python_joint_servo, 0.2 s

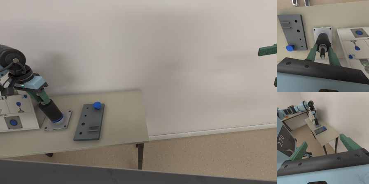R joints 62 87 -34 116 -35 62 -53, 365 -284 434, 24 88 -41, 97 -24 4, 110. L joints 65 67 -54 96 -101 97 -163, 432 452 172, -1 -1 -100, 12 99 -1, 37. Torso joints 516. Base. Head 4 46. Camera 93 6 602, 69 5 -72, 7 -100 0
right.servo_j([1.075, 1.517, -0.594, 2.023, -0.610, 1.078, -0.917])
right.gripper.move(0.110)
left.servo_j([1.134, 1.173, -0.938, 1.667, -1.763, 1.694, -2.849])
left.gripper.move(0.037)
torso.move(0.516)
base.move(0.000, 0.000, 0.000)
head.move(0.070, 0.802)

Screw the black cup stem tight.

left.servo_j([1.130, 1.172, -0.932, 1.663, -1.761, 1.693, -2.762])
left.gripper.move(0.036)
